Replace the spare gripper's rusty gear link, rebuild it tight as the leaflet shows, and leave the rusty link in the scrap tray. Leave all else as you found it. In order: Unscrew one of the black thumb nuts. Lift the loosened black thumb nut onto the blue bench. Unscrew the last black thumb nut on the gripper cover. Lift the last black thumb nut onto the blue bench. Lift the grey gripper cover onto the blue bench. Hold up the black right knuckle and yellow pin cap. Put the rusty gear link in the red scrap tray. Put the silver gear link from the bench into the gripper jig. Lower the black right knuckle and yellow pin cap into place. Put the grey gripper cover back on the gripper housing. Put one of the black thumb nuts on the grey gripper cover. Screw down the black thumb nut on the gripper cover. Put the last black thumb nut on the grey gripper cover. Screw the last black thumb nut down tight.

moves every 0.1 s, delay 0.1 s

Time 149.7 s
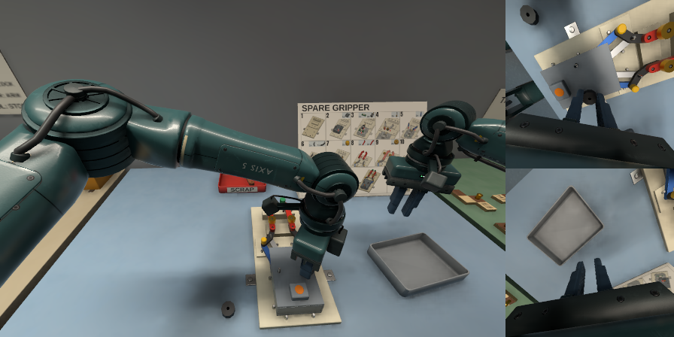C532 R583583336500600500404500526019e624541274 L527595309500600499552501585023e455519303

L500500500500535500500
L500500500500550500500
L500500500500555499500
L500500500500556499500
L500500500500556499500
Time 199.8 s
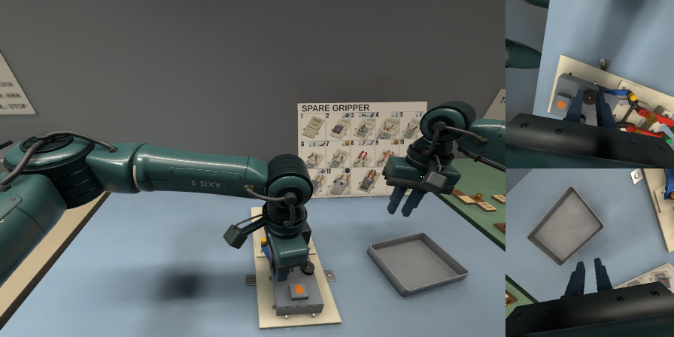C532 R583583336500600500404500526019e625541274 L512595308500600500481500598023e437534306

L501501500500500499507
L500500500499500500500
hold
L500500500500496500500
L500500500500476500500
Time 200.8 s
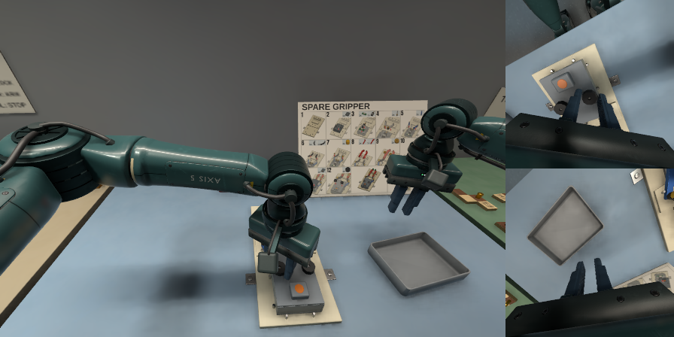C532 R583582336500600500404500526019e624541275 L512594308501600500412501547030e437531306

L500500500499443500500
L500500500499443501500
L500500500499444501500
L500500500499443500500
L500500500499443500500
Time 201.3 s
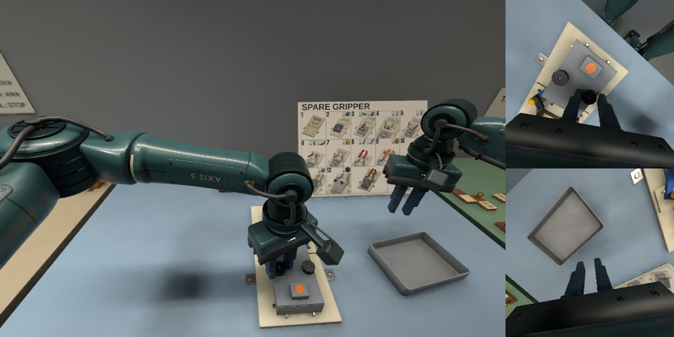C532 R583582336500600500404500526019e624541275 L512594308501600500416500445030e437529306

L500500500499443501500
L500500500499444501500
L500500500499443500500
L500500500499444500500
L500500500499444501500
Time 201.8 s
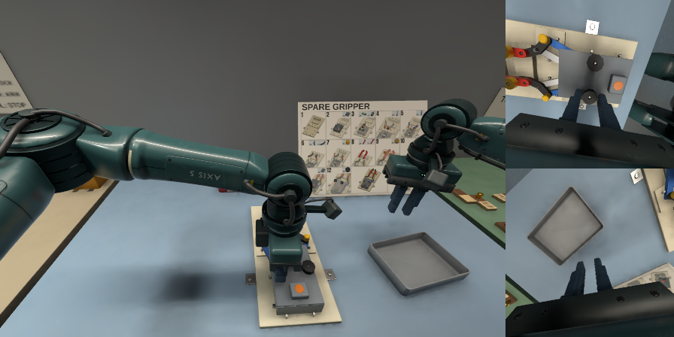C532 R583582336500600500404500526019e624541275 L512594308501600499498500400030e437527305

L501500500499444501500
L500500500499443501500
L500500500499443501500
L500500500499444501500
L500500500499443500500
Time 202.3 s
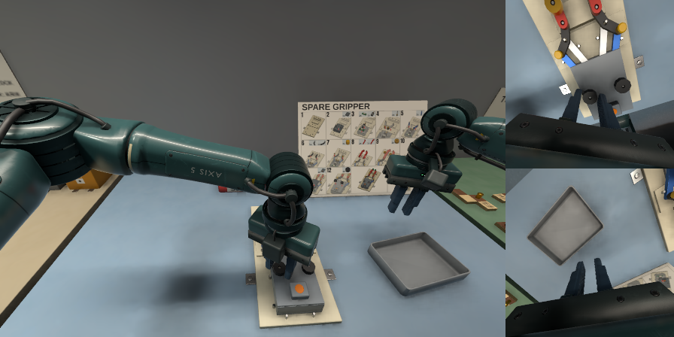C532 R583582336500600500404500526019e624541275 L512594308501600499591499459030e438523305

L500500500500447500500
L500500500500467501500
hold
L500500501500499500500
hold
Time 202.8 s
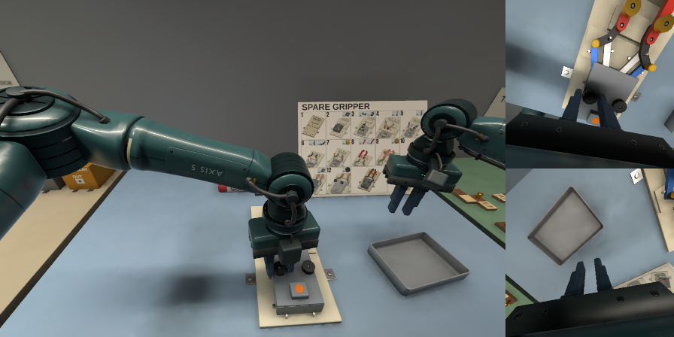C532 R583582336500600500404500526019e624541275 L512594308501600500598499519030e439520304

hold
hold
L500500500500500500470
hold
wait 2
L500500500500513500500e500499501
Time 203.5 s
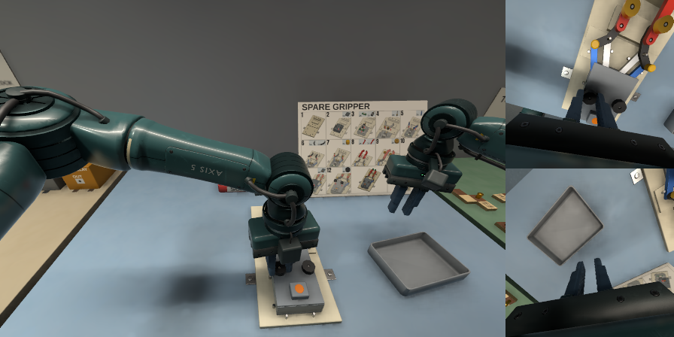C532 R583582336500600500404500526019e624541275 L512594308501600500598499519023e439520304

L500500500500535500500
L500500499501551499500
L499500499501556499500
L500500500501556499500
L500500500501558499500
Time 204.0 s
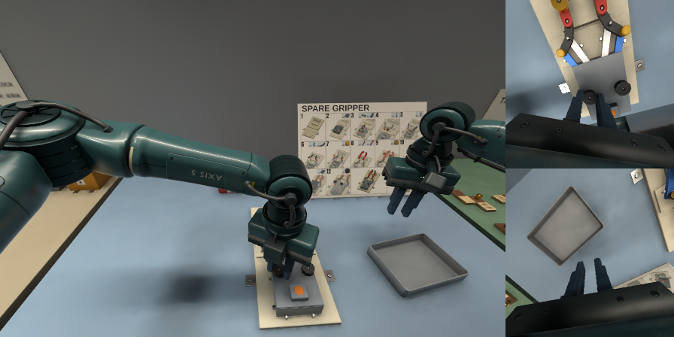C532 R583584336500600500404500526019e624541274 L512595308501600499589499455023e438524305

L500500500502556499500
L500500500502557499500
L500500500501556499500e499502500
L500500500501557499500
L500500500501556499500
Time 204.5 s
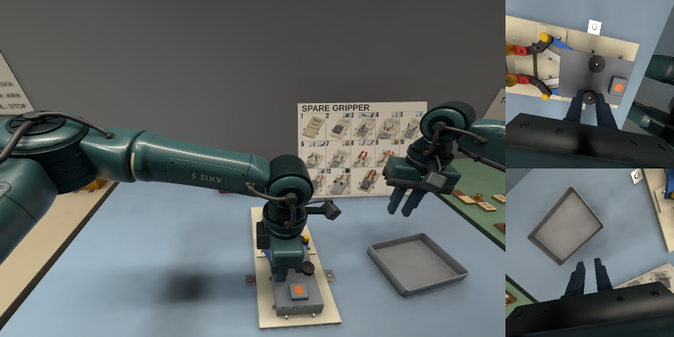C532 R583583336500600500404500526019e625541274 L512595308501600500491500400023e438527305

L500500500501556499500
L500500500501557499500
L500500500500556499500
L500500500500557499500
L500500500500557499500
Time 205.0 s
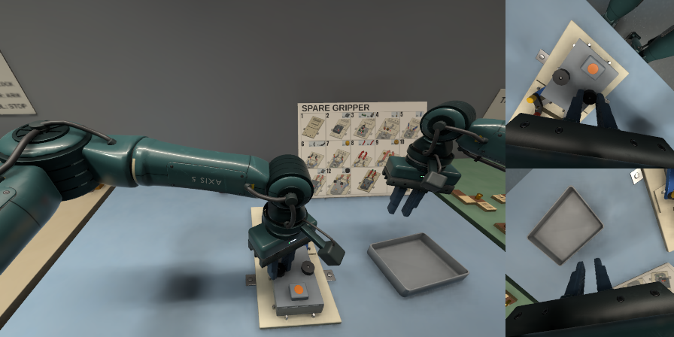C532 R583583336500600500404500526019e624541274 L512595308500600500408500460023e437531306

L500500500501557499500e499501500
L500500500501557499500
L500500500500557499500
L500500500500557499500
L500500500500557499500
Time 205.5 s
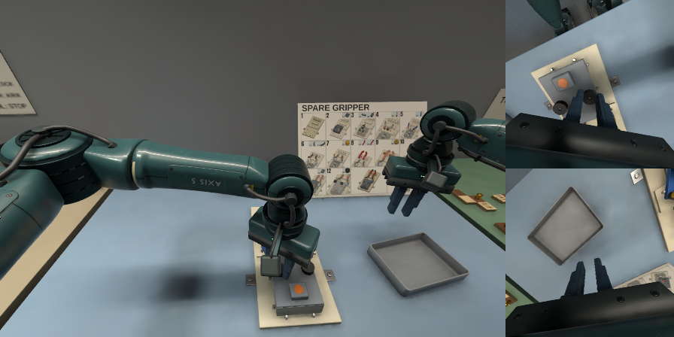C532 R583583336500600500404500526019e624541274 L512595308500600500415500553023e437532306

L501501500500557499500
L501501500500544499500
L500501500500522499500
L500500500
hold
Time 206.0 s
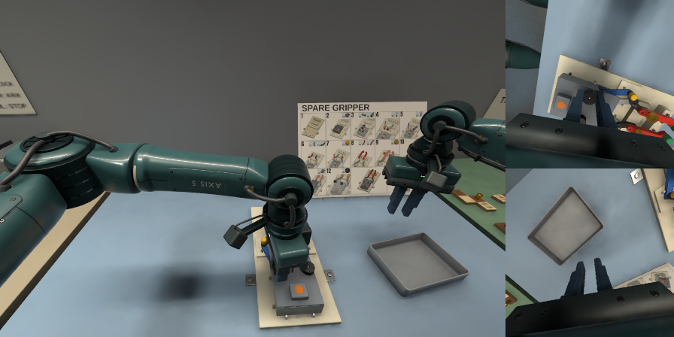C532 R583583336500600500404500526019e624541275 L512595308501600501482500598023e437534306

hold
L500500500499500500510
L500500500499500500508
hold
hold
L500500500500487500500
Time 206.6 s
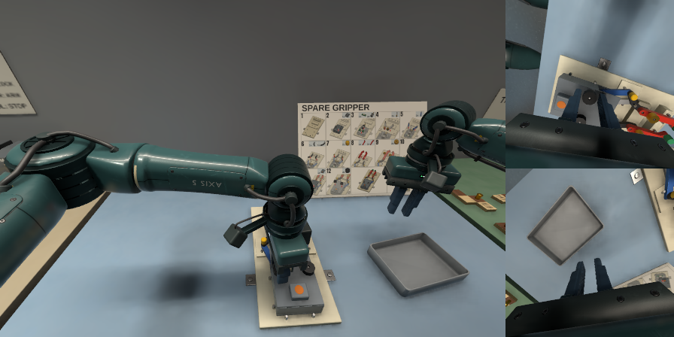C532 R583583336500600500404500526019e625541274 L512595308500600500482501598031e437534306

L500500500500464500500
L500500500499448500500e501495500
L500500500499444500500
L500500500499444501500
L500501500499444501500
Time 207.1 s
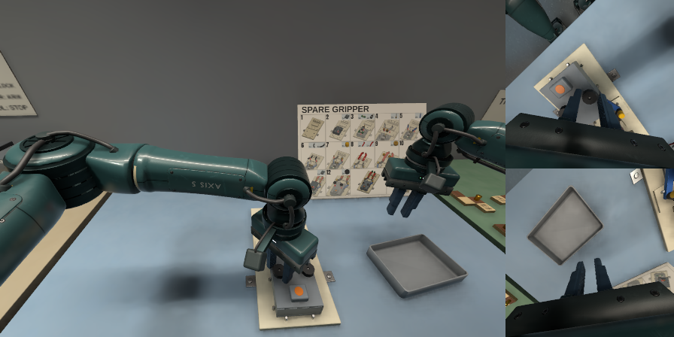C532 R583584336500600500404500526019e625541274 L512596308501600500432501573031e437534306

L500500500499444500500
L500500500499443500500
L500500500499444501500e501493499
L500500500499443501500
L500499500499444501500
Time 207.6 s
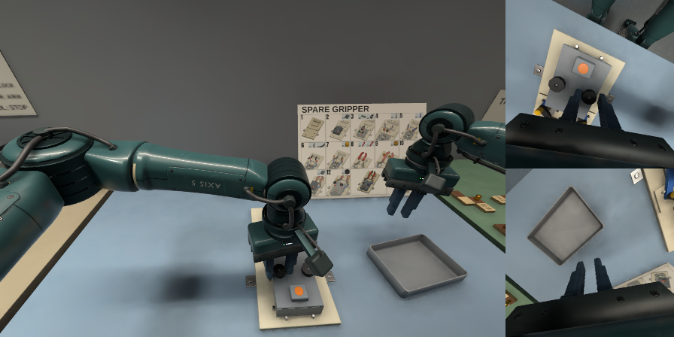C532 R583584336500600500404500526019e625541274 L512596308501600500406501466031e437532306

L500499500499444500500
L500500499499444500500
L500500500499442501500
L500500500499443501500
L500500500499444500500e501490498
